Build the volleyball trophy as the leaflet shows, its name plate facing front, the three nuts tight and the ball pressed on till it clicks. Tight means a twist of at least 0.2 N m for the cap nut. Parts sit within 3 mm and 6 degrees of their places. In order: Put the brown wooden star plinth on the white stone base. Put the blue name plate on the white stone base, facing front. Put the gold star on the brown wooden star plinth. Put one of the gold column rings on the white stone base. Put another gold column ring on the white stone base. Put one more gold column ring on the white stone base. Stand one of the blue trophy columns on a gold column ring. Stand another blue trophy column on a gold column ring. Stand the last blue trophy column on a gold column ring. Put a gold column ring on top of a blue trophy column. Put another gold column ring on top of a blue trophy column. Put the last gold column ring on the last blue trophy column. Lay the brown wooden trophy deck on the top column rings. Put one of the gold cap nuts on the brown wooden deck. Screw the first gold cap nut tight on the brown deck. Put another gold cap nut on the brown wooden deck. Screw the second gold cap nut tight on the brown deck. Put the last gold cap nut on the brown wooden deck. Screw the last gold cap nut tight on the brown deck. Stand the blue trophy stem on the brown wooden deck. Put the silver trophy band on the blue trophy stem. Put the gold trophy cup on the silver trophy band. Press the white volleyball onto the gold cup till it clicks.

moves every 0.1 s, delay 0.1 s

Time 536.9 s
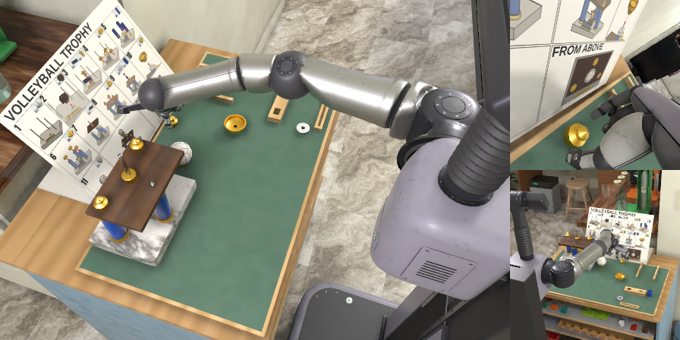C556 R446707437500600500508500600028t513511605i513568605m505536562r492534555e517642403

R501504499t500502500i500498500m500501500r500499500
Rt500508499i500493499m500500499r500499499
Rt499496500i499505500m500500501r500500501
hold
hold
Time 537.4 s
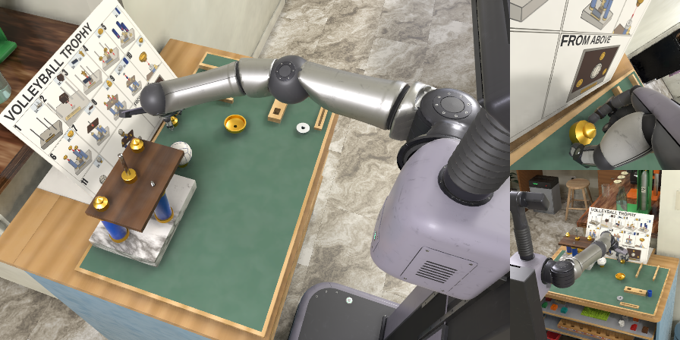C556 R446709437500600500508500600019t513518604i513561605m505536562r492534555e517642402

Rt500498500
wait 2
R501500499t500505500i500495500
R500501499
Rt500505500
Rt500504500i500496500
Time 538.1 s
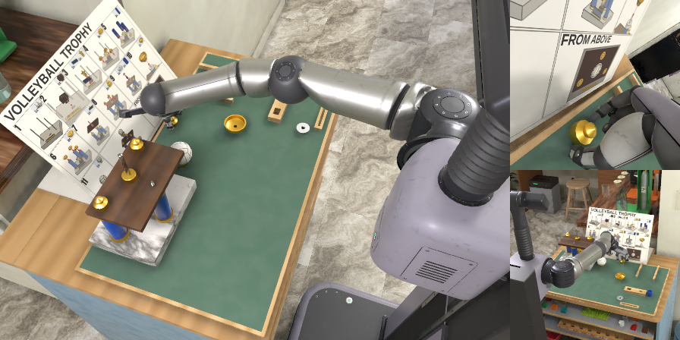C556 R446709437500600500508500600019t512517604i512562605m505536562r492534556e516643402

R501499499t500504500i500496500
Ri500496500
Rt500504500i500496500
Rt500504500i500496500
Rt501500500i500499500
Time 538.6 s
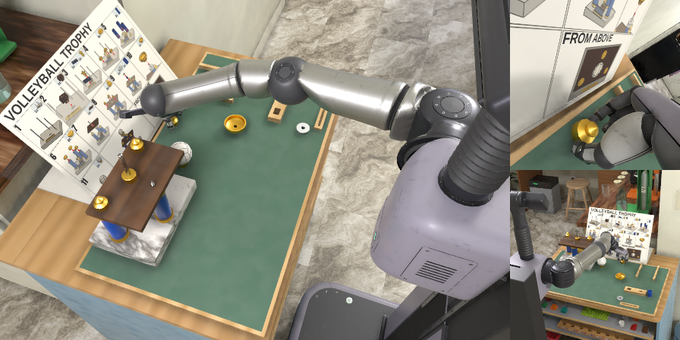C556 R446709437500600500508500600013t512521605i512558605m505536562r492534556e517643402

Rt501505499i501494499m500500499r500500499
Rt501510497i502489497m500500497r500500497
Rt501514496i502486496
Rm500500497
Rt501514496i502486496m500500497r500500498
Rr500500498
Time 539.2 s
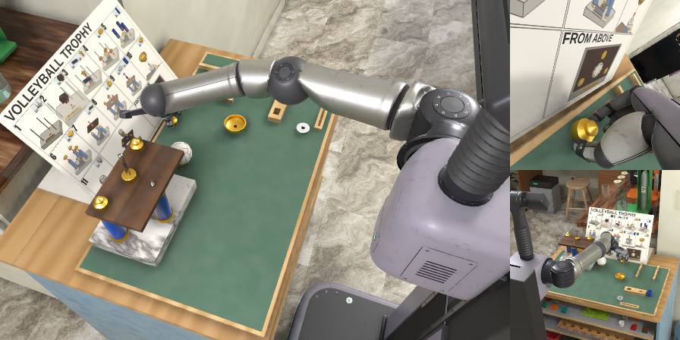C556 R446709437500600500508500600011t513523604i513556605m505536559r492534553e517643402

Rt500511497i501488497m500500497r500500498
Rt500507499i500493499r500500498
Rt500505499i500494499m500500498r500500498
R501496499m500501498
R501492499m500501499r500501499
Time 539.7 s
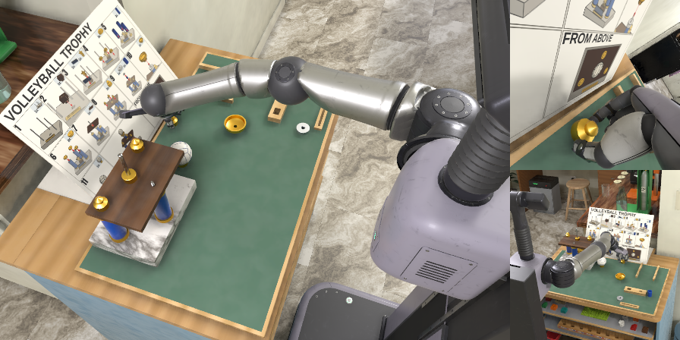C556 R446709437500600500508500600012t512522604i512556606m505536555r492534550e517643402

R501486498r500501499
R502482498501499500500e505490510
R502476497501498500500
R503470497500497500500
R504463495500495500500
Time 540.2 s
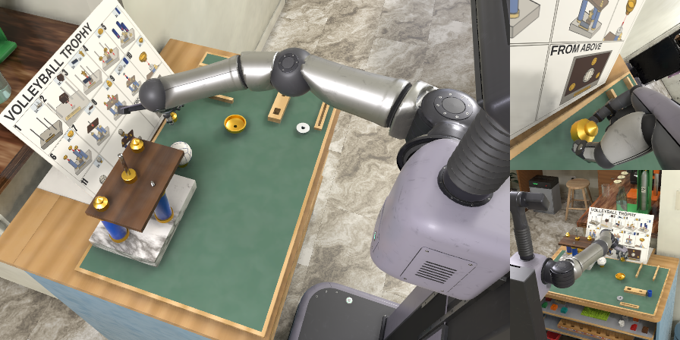C556 R446703436500600501506499600012t512522604i512556606m505537554r492535549e519637407

R506459493500493500500
R508458488500489500500
R511461484500485500500e523473522
R512467480500482500500
R513472478500480500500t501508499i502492498
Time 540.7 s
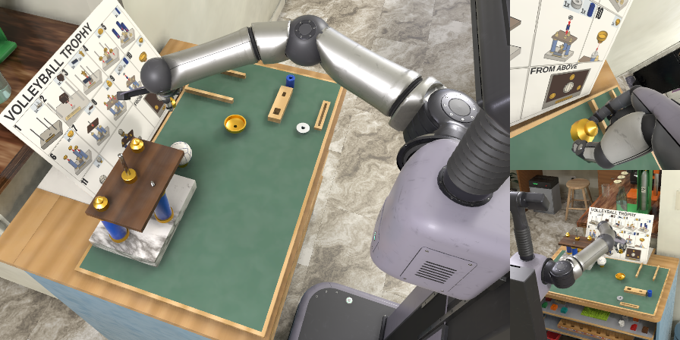C556 R449686432500600501491499600012t512522604i512556606m505537554r492535549e527625415

R513474477499480500500t501509498i502491497r500501499
R514475477499480499500t501511498i502489497m500500499
R514475476500480499500t501509498i501492498r500501499
R514475476500480499500t500506499i500495499e522489514
R514475475500479500500
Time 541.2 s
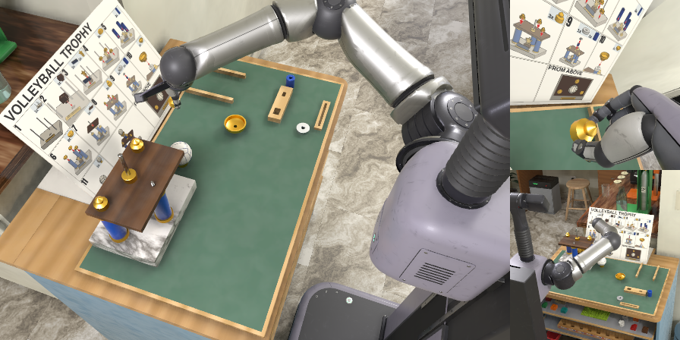C556 R455675422500600501461499592012t512522605i513556605m505537553r492536548e537617422

R514475476500480500500t501506499m500500501r500499501
R513476476500480500500
R511477475500480500500
R508480472500479499500
R505485471500479499500
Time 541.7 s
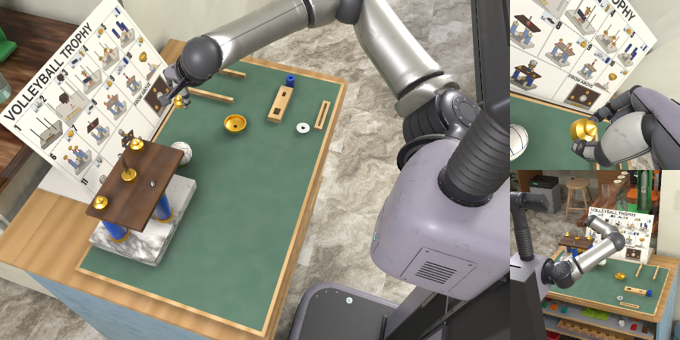C556 R460666413499600501437499578012t513522605i512556605m505537554r492535548e544614425

R501489468499480499500
R498493467499480500500e499500500
R496496466500480500500
R495498465500480500500
R495499465500480500500
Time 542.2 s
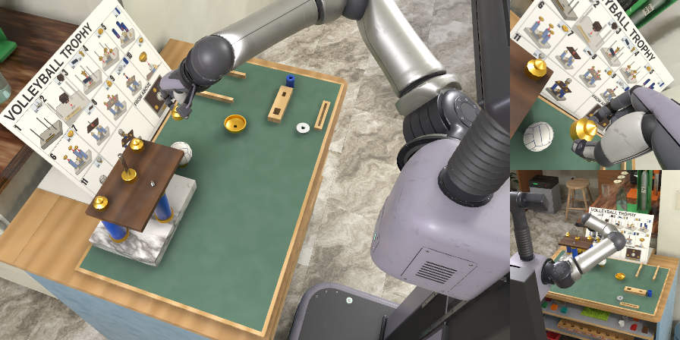C556 R460661399500600501415500552012t513522605i512556605m505537554r492535548e545612425

R494499464499479500500
R494499465500479500500
R493499464500479500500e489503494
R493498464500480500500
R493498465500480500500
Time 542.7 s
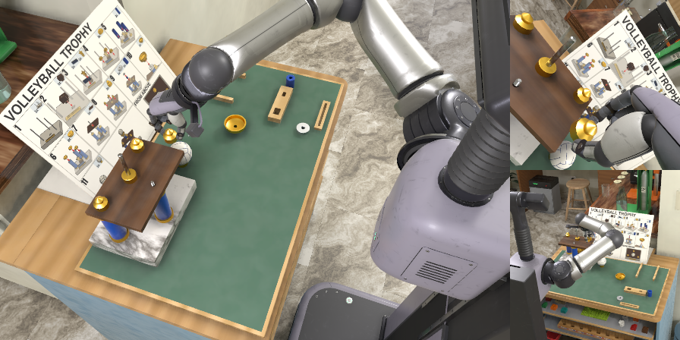C556 R457661384500600501403500523012t513522605i512556605m505537554r492535548e540612422

R494498466499481500500
R492499467499482500500
R488501470500487500500
R485504473500492500500
R486509479t499506498e483506488
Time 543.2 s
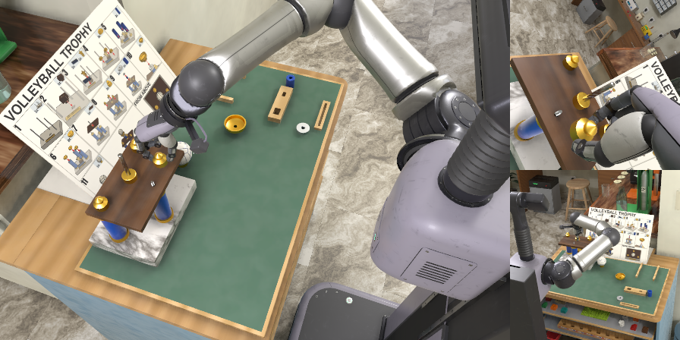C556 R453661370500600500400500498012t513522605i512556605m505537554r492535548e534612417

R490512486
R495512494
R498509498
R500505499
hold
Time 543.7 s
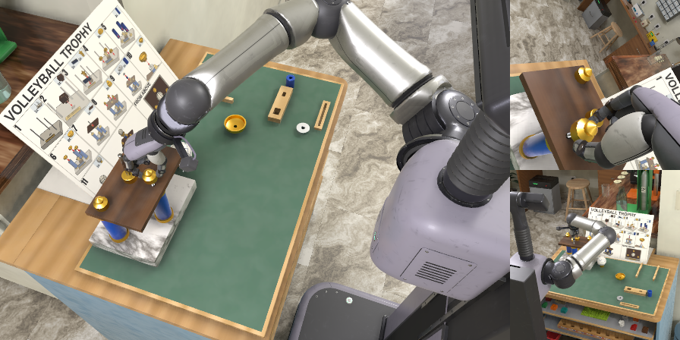C556 R450666366500600500400500496011t512523604i512556605m505537554r492535548e530614415

hold
hold
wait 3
R501500499t501505499
hold
hold
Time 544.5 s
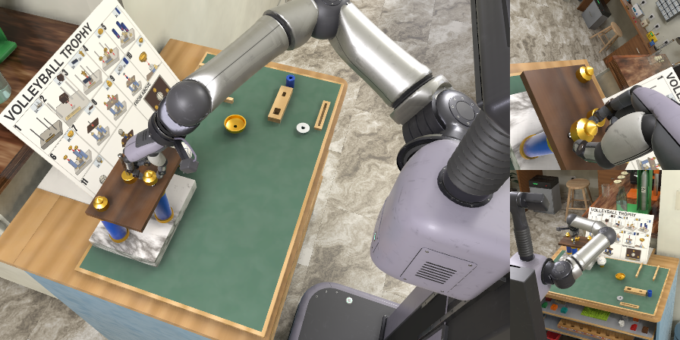C556 R450666365500600500400500496012t512523604i512556605m505537554r492535548e530615415

R500500499
R500500500
R500501500
R500502500
R500503499
R500503499
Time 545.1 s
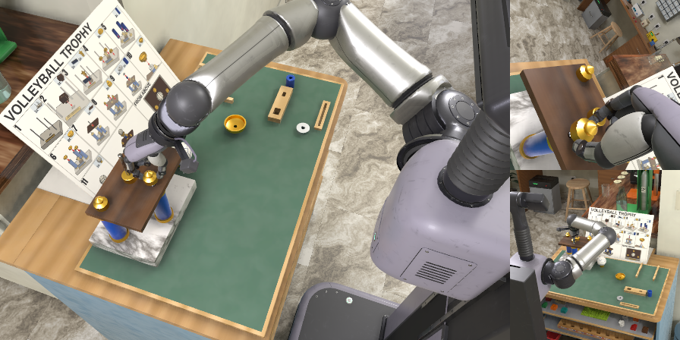C556 R449667366500600500400500496012t512523604i512556605m505537554r492535548e530615415

R500503498
R500504498
R501504498
R501504499t501505499i501495499
R501503499
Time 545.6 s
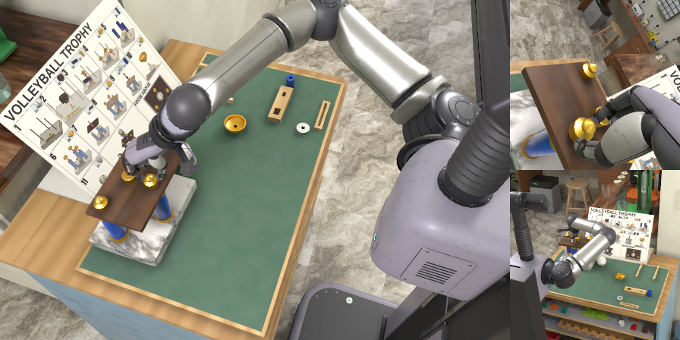C556 R449669366500600500400500496009t512524604i513554605m505537554r492535548e530616415

R500503499
R500503498
R500503497t501506499
Rt501507499
R500499498t502509498i501493498
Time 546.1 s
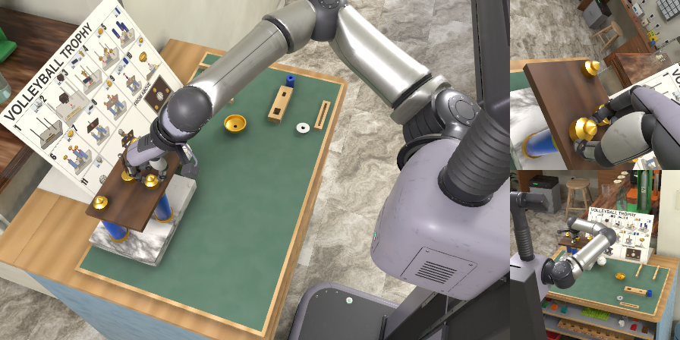C556 R449670366500600500400500496009t512524604i513554605m505537554r492535548e530616415

Rm500500499r500501499
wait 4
R501499497t501505499i500496499
R501499496t500501500i500499500
Rt500499500i500501500
Rt500497500i500502500
Rt501496500i500503500
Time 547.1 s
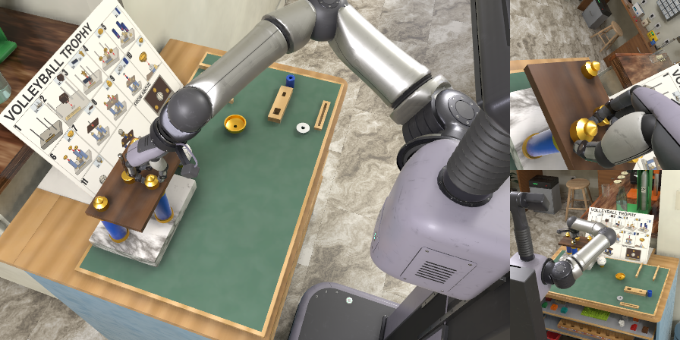C556 R449670365500600500400500496012t511522604i512556605m505537553r492536548e530616415

Ri500503500
Rt501497500i500503500
Rm500500501
Rm500499504r500499504
Rt501505500i500496500m500499509r500497508
Rr500498507
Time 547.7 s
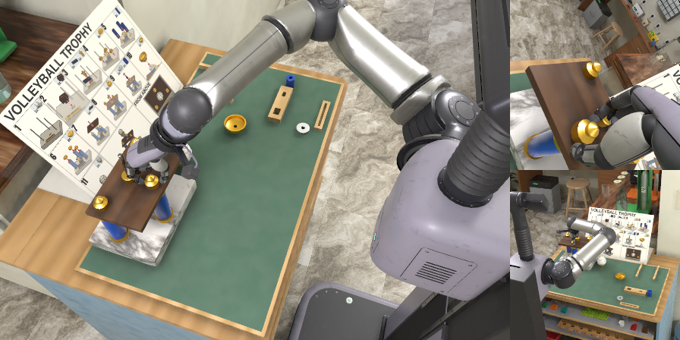C556 R449670365500600500400500496017t512518604i512559605m505537555r492536548e529616415

Ri500496500
Rt500501500i500499500
Rt501505499i501495499m500501500
Rt501509498i502490498m500500498r500500498
Rt501512497i502489497m500500497
Rt501511497r500500497
Rt501512497i501489497m500500497
Rr500500498
Rm500500497r500500498
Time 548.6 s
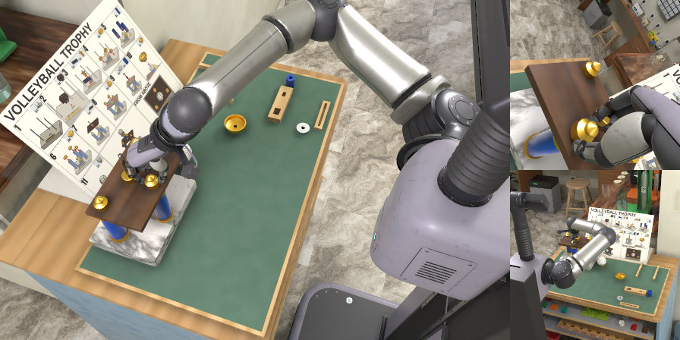C556 R449670365500600500400500496011t512522604i513555605m506536558r492534552e530616415

hold
Rm500500497r500500498
hold
Rm500500498r500501498
hold
hold
Rm500501499r500501499
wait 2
Rt501506499i501494499m500499501r500499501
Rt500496500i500504500m500499502r500499502
Rt498495500i501505500m500499503r500499503
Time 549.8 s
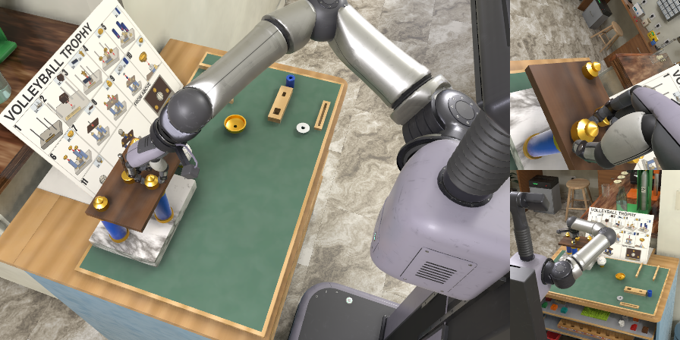C556 R449670365500600500400500496012t512522604i512556605m506537553r492536548e530616415

Rt493497500i506503500m500500503
Rt488502500i512498500r500500502
Rt486506500i513494500m500500502
Rt491508500i509492500r500500501
Rt499510500i502491499r500500501
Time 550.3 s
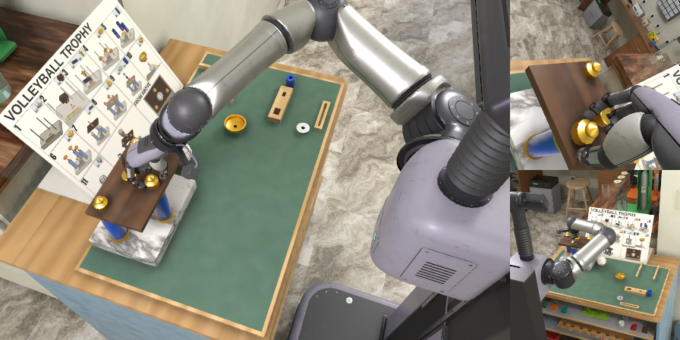C556 R449670365500600500400500496014t501520605i524557605m506536557r492535551e529616415

Rt507512499i495489497m500500501r500500501
Rt510513498i492487496r500500501
Rt511507500i494490497
Rt510506500i494490497m500500501r500500501
Rt511506499
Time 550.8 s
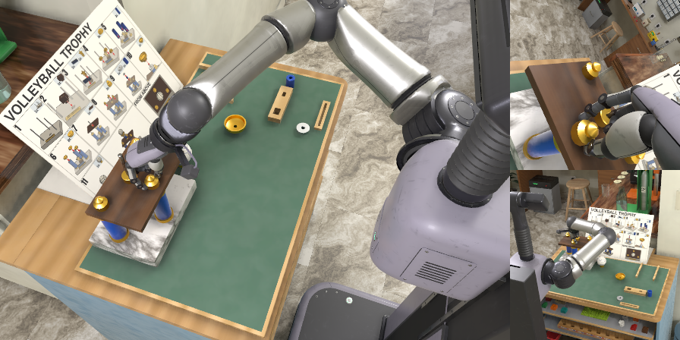C556 R449670365500600500400500496003t500529604i525552606m506536559r492535553e529616415

Rt511507498i494490496
Rt511508497i494490495
Rt511509497i494489495
Rt511510497i495489496
Ri496488496
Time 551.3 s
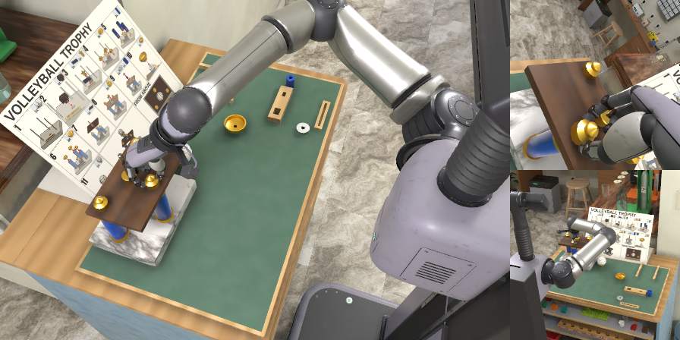C556 R449670365500600500400500496008t506525604i518554605m506536559r492535553e530616415

Rt509511496
Rt504497500i497501500
Rt502495500i498505500
Rt501494500i500505500
Rt497497500i504503500
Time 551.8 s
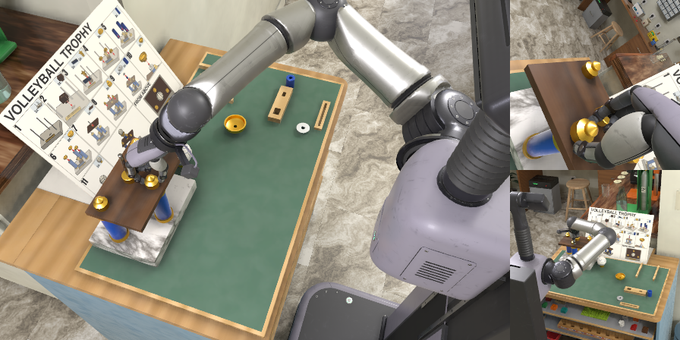C556 R449670365500600500400500496014t511520604i513558605m506536559r492535553e530616415

Rt490501500i509499500
Rt486505500i513495500
Rt488507500i512493500
Rt495509500i505492500
Rt504511499i497490498
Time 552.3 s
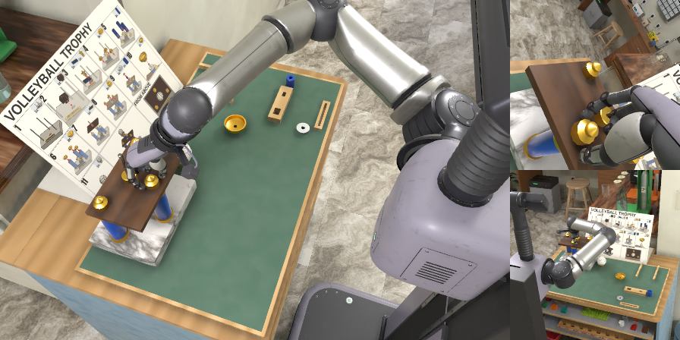C556 R449670365500600500400500496012t498522605i526556605m506536559r492535553e530616415

Rt510513499i493487497
Rt512508500i493489497
Rt511506500
Rt510506499i493490496
R501500498t510507498
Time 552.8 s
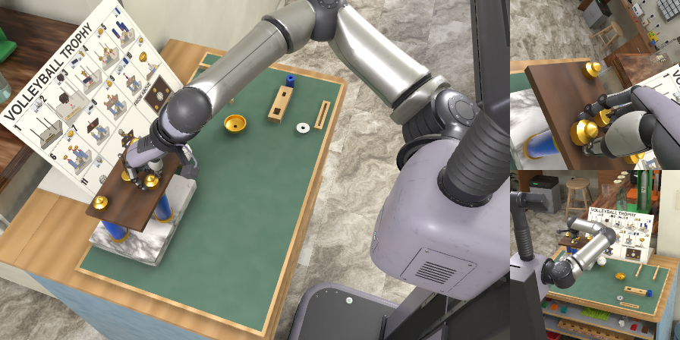C556 R449670365500600500400500496003t501528605i525552606m506536559r492535553e530616415

Rt511508497i494490495
Rt511509497i494490495
Rt511510497i494489496
Rt511510497i495489496
Ri497488496
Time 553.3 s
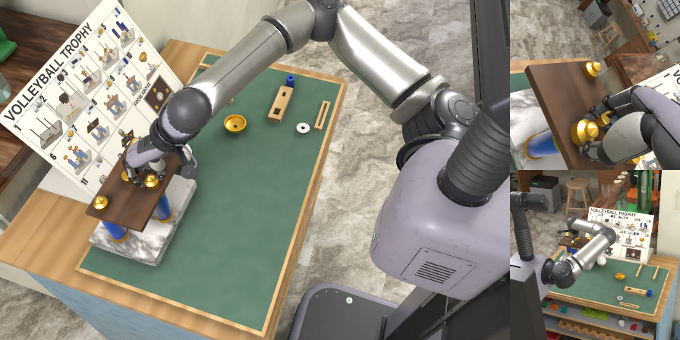C556 R449670365500600500400500496008t506525604i517555605m506536559r492535553e529616415

Rt505498500i497501500
Rt503496500i498503500
Rt502494500i499505500
Rt499496500i502503500
Rt493499500i508501500
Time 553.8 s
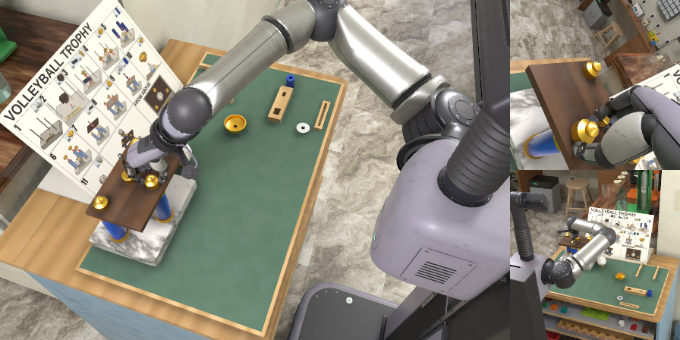C556 R450670365500600500400500496016t511519604i513559605m506536559r492535553e529616415

Rt487504500i512497500
Rt487507500i513493500
Rt492508500i507492500
Rt501510500i500491499
Rt508513499i494488497
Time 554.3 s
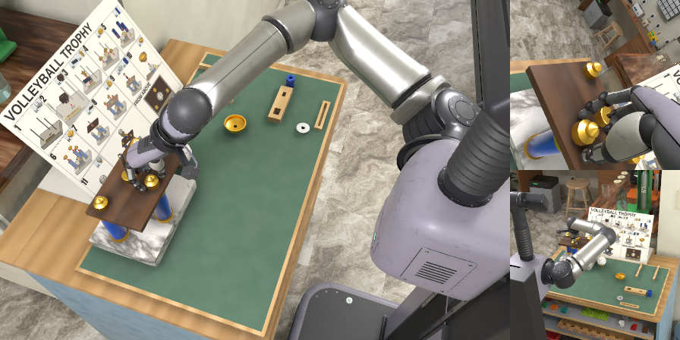C556 R449670365500600500400500496009t497523605i527554606m506536559r492535553e529616415

Rt511513498i493487496
Rt511507499i494490496
Ri494490496
Rt510506499i493490496
Rt511507498i493490496
